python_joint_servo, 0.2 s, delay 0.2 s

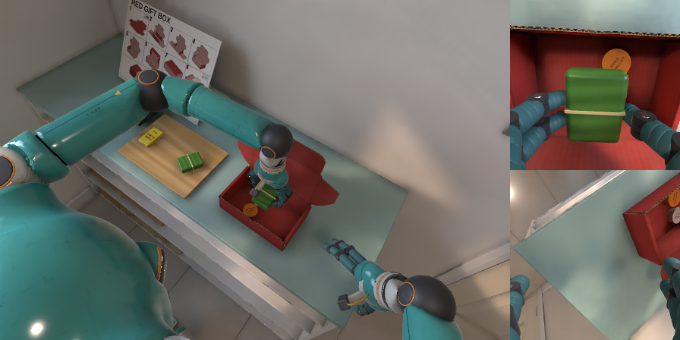R joints 106 112 -86 119 119 -63 -43, 422 -343 988, 20 36 -91, 34 85 41, 126, tips 0 -75 145, 12 74 147, -12 74 147. L joints 114 26 -78 81 93 -87 -6, 491 -68 932, 5 1 -100, -10 100 0, 49, tips 0 33 145, 12 -33 147, -12 -33 146. Torso joints 432. Base. Camera 129 -282 1645, 46 34 -82, 67 -74 7
right.servo_j([1.850, 1.956, -1.507, 2.069, 2.081, -1.096, -0.759])
right.gripper.move(0.126)
right.move_thumb(0.000, -0.075, 0.145)
right.move_index(0.012, 0.074, 0.147)
right.move_middle(-0.012, 0.074, 0.147)
left.servo_j([1.993, 0.462, -1.361, 1.407, 1.632, -1.525, -0.104])
left.gripper.move(0.049)
left.move_thumb(0.000, 0.033, 0.145)
left.move_index(0.012, -0.033, 0.147)
left.move_middle(-0.012, -0.033, 0.146)
torso.move(0.432)
base.move(0.000, 0.000, 0.000)

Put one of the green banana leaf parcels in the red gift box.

right.servo_j([1.849, 1.956, -1.509, 2.069, 2.082, -1.093, -0.762])
right.move_thumb(0.000, -0.075, 0.146)
left.servo_j([1.933, 0.322, -1.428, 1.267, 1.565, -1.431, -0.120])
left.gripper.move(0.034)
left.move_thumb(0.000, 0.015, 0.141)
left.move_index(0.012, -0.018, 0.144)
left.move_middle(-0.012, -0.018, 0.143)
